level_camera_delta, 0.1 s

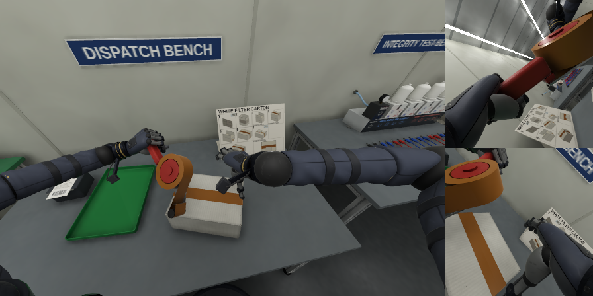R 23 403 313, -9 98 15, -45 -18 87, 96, tips 15 -32 111, 21 126 111, 4 126 112, -12 127 108, -29 120 89. L -211 373 443, 77 44 46, -54 83 11, 0, tips 36 -65 102, 20 -35 73, 5 -34 71, -9 -30 67, -20 -29 64. Base. Head 7 41. Camera 1416, 0 66 75, 100 0 0

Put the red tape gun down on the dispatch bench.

R507486515498501498500t500500500i500500500m500500499r500500500l499502498 L526510501485490506500t497489493i501490481m499491485r497488482l497490481 B500500500
